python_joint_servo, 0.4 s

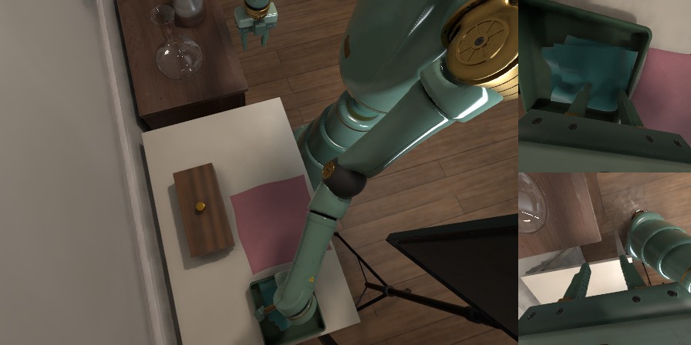R joints 80 29 -112 104 -133 76 -47, 388 -113 1015, 7 2 -100, -95 -32 -7, 50. L joints 29 15 78 57 4 -95 -26, 267 611 869, 0 0 -100, 31 -95 0, 44. Torso joints 533. Base. Camera 351 517 1738, 1 -28 -96, -100 -4 0
right.servo_j([1.393, 0.504, -1.960, 1.817, -2.323, 1.328, -0.824])
right.gripper.move(0.050)
left.servo_j([0.510, 0.262, 1.365, 1.002, 0.062, -1.652, -0.452])
left.gripper.move(0.044)
torso.move(0.533)
base.move(0.000, 0.000, 0.000)

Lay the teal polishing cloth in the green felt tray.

left.servo_j([0.488, 0.296, 1.345, 0.900, 0.058, -1.567, -0.451])
